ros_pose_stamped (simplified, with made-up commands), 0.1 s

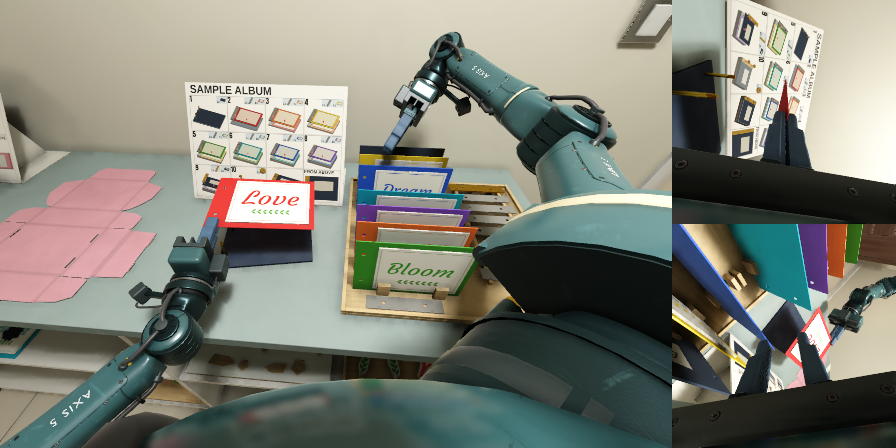R 459 -455 205, -7 71 -70, -54 57 62, 30. L 532 -74 127, 84 -54 6, -10 -4 99, 1. Base. Head -36 44. Camera 96 -48 486, 58 -42 -70, -59 -81 0
right_pose: {position: {x: 0.4592, y: -0.4549, z: 0.2048}, orientation: {x: -0.270, y: 0.883, z: 0.377, w: 0.078}}
right_gripper: {position: 0.0303}
left_pose: {position: {x: 0.5317, y: -0.0743, z: 0.1268}, orientation: {x: 0.616, y: 0.298, z: 0.378, w: 0.624}}
left_gripper: {position: 0.0011}
base: {forward: 0.0000, left: 0.0000, turn_left: 0.000}
head: {pan: -0.627, tilt: 0.768}

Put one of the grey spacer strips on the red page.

right_pose: {position: {x: 0.4422, y: -0.4984, z: 0.1990}, orientation: {x: -0.301, y: 0.901, z: 0.300, w: 0.085}}
left_pose: {position: {x: 0.5333, y: -0.0688, z: 0.1003}, orientation: {x: 0.655, y: 0.321, z: 0.382, w: 0.567}}
left_gripper: {position: 0.0004}
base: {forward: -0.0002, left: -0.0001, turn_left: 0.000}
